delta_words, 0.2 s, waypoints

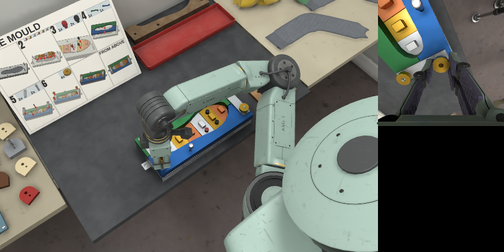R -63 939 436, 0 100 0, 16 0 -99, 27. Base. Camera 1038, 1 87 50, 100 -2 0

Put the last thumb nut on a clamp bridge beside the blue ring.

R down 10 cw 24 close 12 B500500500
